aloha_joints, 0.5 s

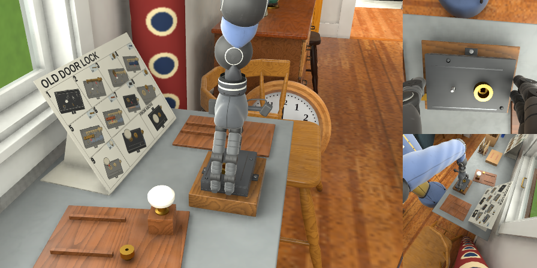R joints 112 31 -115 118 -69 10 101, 662 -99 69, 0 2 -100, 28 96 1, 152, tips 0 -92 177, 15 89 179, -15 88 179. Torso joints 580. Base. Camera 760 706 580, -4 -88 -47, -100 4 0
[1.948, 0.534, -1.999, 2.053, -1.208, 0.180, 1.766, 1.00, 0.000, -0.092, 0.177, 0.015, 0.089, 0.179, -0.015, 0.088, 0.179, 0.580, 0.000, 0.000, 0.000]

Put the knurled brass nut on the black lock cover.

[2.032, 0.535, -1.987, 2.122, -1.170, 0.074, 1.536, 0.90, 0.000, -0.080, 0.176, 0.015, 0.078, 0.178, -0.015, 0.078, 0.178, 0.580, 0.000, 0.000, 0.000]
